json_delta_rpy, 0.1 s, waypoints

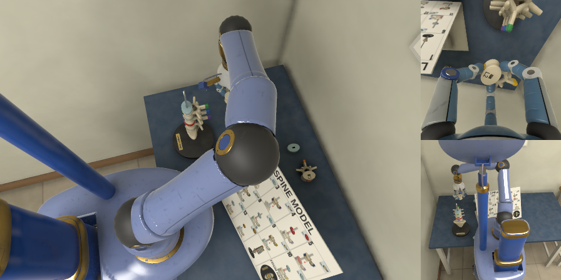R 370 313 275, 1 0 -100, 29 96 0, 35, tips 0 -22 146, 23 12 146, -24 13 146. Base. Camera 208 -142 1001, 8 41 -91, 97 -25 -3

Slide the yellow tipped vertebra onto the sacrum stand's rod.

{"arm": {"position": {"x": -37.6, "y": 4.6, "z": 37.0}, "rotation": {"roll": -0.3, "pitch": 0.6, "yaw": -21.7}, "grip": 0.14, "thumb": {"thumb_x": 0.0, "thumb_y": 5.5, "thumb_z": -2.1}, "index": {"index_x": -10.5, "index_y": -4.8, "index_z": -3.9}, "middle": {"middle_x": 11.8, "middle_y": -5.5, "middle_z": -4.1}}, "base": {"forward": -0.2, "left": 0.5, "turn_left": 0.0}}
